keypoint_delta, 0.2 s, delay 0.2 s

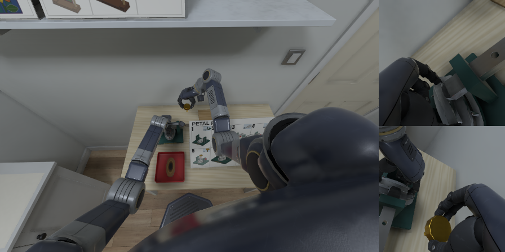R -14 597 529, 0 100 0, -97 0 24, 33, tips 14 23 124, 24 71 125, 7 72 125, -11 43 56, -22 41 51. L -128 714 453, -3 100 -2, 0 -2 -100, 44, tips 15 -8 125, 15 -88 125, 7 -45 63, -10 -43 56, -22 -42 50. Base. Head -27 57. Camera 787, 0 84 55, 100 0 0

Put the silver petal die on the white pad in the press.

R500499500485501503514501496t505530490i497484496m499484494r500500500l501499501 L499502499501500497501500506t500503500i500497500m500500500r500501500l501500500 B500500500
